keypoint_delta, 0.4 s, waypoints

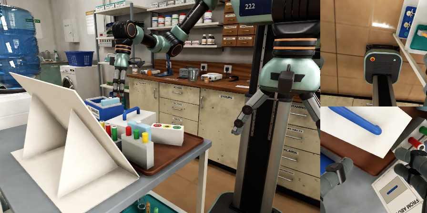R -155 170 778, -9 98 -17, 7 -16 -98, 53, tips 0 -36 146, 12 34 147, -12 35 147. L 221 163 354, 0 100 0, -80 0 60, 126, tips 0 75 145, 12 -74 147, -12 -74 147. Base. Camera 1201, 0 28 96, 100 0 0

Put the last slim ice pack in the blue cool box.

R555505414520504490458491493t500500500i500500500m500501500 L500500500500500500500500500 B500499500
